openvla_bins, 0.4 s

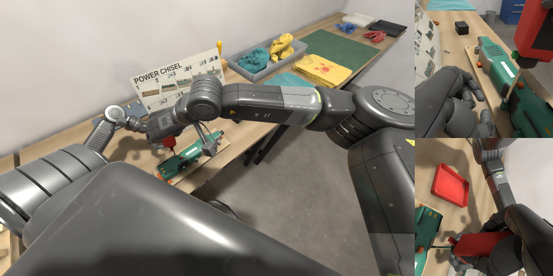R -129 -4 452, -16 16 97, -94 28 -21, 29, tips 14 24 124, 19 68 125, 4 69 125, -12 68 122, -28 63 109. L -173 39 603, 38 86 33, -82 48 -31, 5, tips 17 -32 107, 18 -61 108, 6 -43 74, -10 -41 66, -21 -39 59. Base. Head 26 57. Camera 593, 0 -54 -84

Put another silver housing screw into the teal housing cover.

128 131 130 128 128 128 39 128 128 128 128 128 128 128 128 128 128 128 128 128 128 128 128 128 128 128 128 128 14 128 128 128 128 128 128 128 128 128 128 128 128 128 128 128 128 128 128 128 128
